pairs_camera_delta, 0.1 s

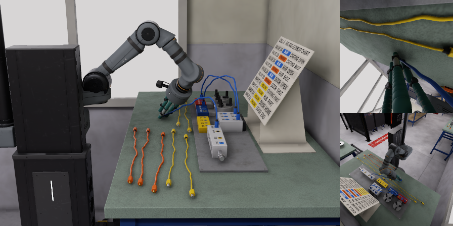R -31 1 1915, -41 55 73, 45 82 -36, 27. Base. Camera 1444, -1 -96 -29

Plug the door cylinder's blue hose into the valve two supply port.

position x=+0 y=-5 z=-3 rotation rx=+0.0 ry=+0.5 rz=+0.2 grip=-27 | base forward=+0 left=+0 turn_left=+0.0
